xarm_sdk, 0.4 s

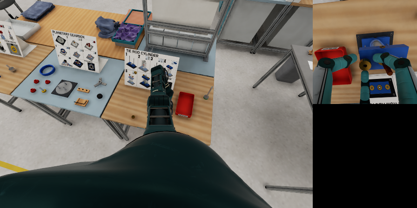R 546 56 956, 0 0 -100, 61 80 0, 40, tips 0 -28 152, 25 14 152, -25 14 152. Base. Camera 95 14 1720, 48 11 -87, 21 -98 0
arm.set_servo_cartesian([545.9, 56.2, 956.3, -179.9, 0.3, 142.7])
arm.set_gripper_position(231)
arm.move_thumb(0.0, -28.1, 152.2)
arm.move_index(24.7, 14.3, 152.1)
arm.move_middle(-24.7, 14.3, 151.9)
base.move(0.0, 0.0, 0.0)

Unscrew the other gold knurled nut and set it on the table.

arm.set_servo_cartesian([546.0, 56.3, 956.2, -179.9, 0.2, 142.8])
arm.set_gripper_position(40)
arm.move_thumb(0.0, -9.7, 147.6)
arm.move_index(5.0, 3.4, 145.7)
arm.move_middle(-5.7, 3.2, 146.2)
